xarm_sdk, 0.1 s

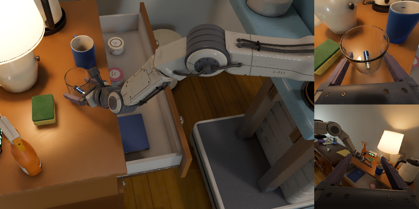R 458 -315 1196, 82 57 -9, 58 -81 8, 80. L 899 -131 846, 52 -68 -52, -80 -60 0, 80. Camera 839 517 1675, -18 -53 -82, -97 22 7
right.set_servo_cartesian([458.2, -314.9, 1196.1, 137.3, -83.1, 77.9])
right.set_gripper_position(850)
left.set_servo_cartesian([898.5, -130.9, 846.4, -179.8, -59.0, -53.3])
left.set_gripper_position(850)

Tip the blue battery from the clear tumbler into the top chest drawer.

right.set_servo_cartesian([458.1, -314.8, 1196.3, 137.1, -83.2, 78.2])
left.set_servo_cartesian([901.0, -133.8, 843.8, -179.7, -59.0, -53.2])
